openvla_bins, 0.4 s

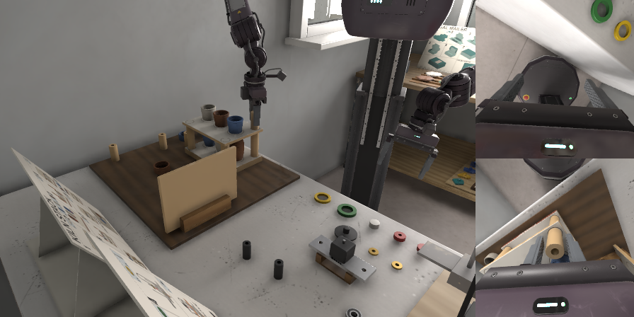R 57 -131 1154, 2 87 49, 23 47 -85, 39. L 490 26 1033, -25 89 37, -90 -36 25, 110. Base. Camera 1322, -1 -87 -49

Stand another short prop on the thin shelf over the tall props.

126 99 112 128 127 129 123 128 128 128 128 128 128 255 128 128 128
